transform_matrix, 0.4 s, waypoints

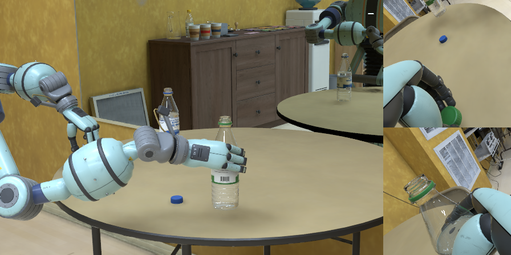R 422 -736 893, 90 20 -39, 21 -98 0, 34, tips 15 21 123, 20 69 124, 4 70 125, -13 79 121. L 371 -241 824, 1 1 -100, -25 97 1, 25, tips 15 -27 124, 24 -65 125, 6 -67 125, -11 -43 56. Camera -678 -1660 1294, 71 67 -22, 68 -73 -3
right matrix: 0.378 0.214 0.901 0.422 0.083 -0.977 0.197 -0.736 0.922 0.001 -0.387 0.893; gripper: 0.034; thumb: 0.015 0.021 0.123; index: 0.020 0.069 0.124; middle: 0.004 0.070 0.125; ring: -0.013 0.079 0.121
left matrix: -0.967 -0.255 0.007 0.371 -0.255 0.967 0.011 -0.241 -0.010 0.008 -1.000 0.824; gripper: 0.025; thumb: 0.015 -0.027 0.124; index: 0.024 -0.065 0.125; middle: 0.006 -0.067 0.125; ring: -0.011 -0.043 0.056

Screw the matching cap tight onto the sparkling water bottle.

right matrix: 0.360 0.383 0.851 0.428 0.151 -0.924 0.352 -0.635 0.921 0.002 -0.390 0.898; gripper: 0.019; thumb: 0.016 0.044 0.117; index: 0.021 0.055 0.121; middle: 0.005 0.061 0.121; ring: -0.012 0.073 0.120
left matrix: -0.642 -0.766 0.005 0.404 -0.766 0.642 0.006 -0.222 -0.008 0.000 -1.000 0.906; gripper: 0.010; thumb: 0.016 -0.042 0.120; index: 0.023 -0.057 0.123; middle: 0.006 -0.058 0.122
